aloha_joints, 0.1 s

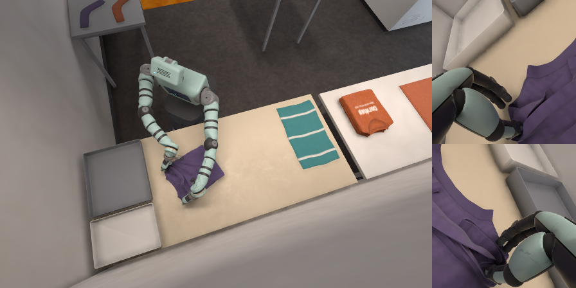R joints 114 0 -86 46 97 -97 121, 601 153 46, -6 2 -100, 95 -31 -6, 30, tips 12 18 104, 18 61 105, 3 61 105. L joints 84 48 -32 30 101 -84 -14, 732 374 49, -7 4 -100, -86 50 8, 29, tips 12 -19 105, 18 -60 105, 4 -60 106. Torso joints 141. Base. Camera 781 554 1430, -32 -12 -94, -42 91 3
[1.467, 0.830, -0.561, 0.518, 1.759, -1.461, -0.250, 0.36, 0.012, -0.019, 0.105, 0.018, -0.060, 0.105, 0.004, -0.060, 0.106, 1.984, 0.002, -1.500, 0.804, 1.685, -1.685, 2.110, 0.37, 0.012, 0.018, 0.104, 0.018, 0.061, 0.105, 0.003, 0.061, 0.105, 0.141, 0.000, 0.000, 0.000]

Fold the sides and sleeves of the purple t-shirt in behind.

[1.440, 0.846, -0.548, 0.568, 1.766, -1.439, -0.242, 0.54, 0.012, -0.011, 0.105, 0.018, -0.068, 0.105, 0.004, -0.067, 0.106, 1.987, 0.007, -1.512, 0.824, 1.661, -1.679, 2.121, 0.55, 0.012, 0.010, 0.104, 0.018, 0.068, 0.105, 0.003, 0.068, 0.105, 0.141, 0.000, 0.000, 0.000]
